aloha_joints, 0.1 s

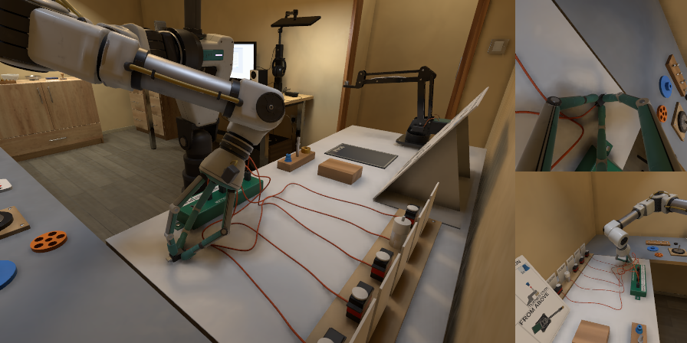R joints 110 57 -119 108 -107 104 31, 451 -413 15, -11 -60 -80, -93 -23 30, 12, tips 0 -13 199, 9 5 199, -12 8 199. Torso joints 256. Camera 822 -641 358, -58 71 -40, 77 64 1
[1.927, 0.991, -2.069, 1.890, -1.866, 1.815, 0.540, 0.07, 0.000, -0.013, 0.199, 0.009, 0.005, 0.199, -0.012, 0.008, 0.199, 0.256]

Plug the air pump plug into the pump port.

[1.925, 0.994, -2.070, 1.889, -1.864, 1.811, 0.538, 0.00, 0.000, -0.003, 0.195, -0.006, -0.003, 0.193, 0.001, 0.000, 0.194, 0.255]
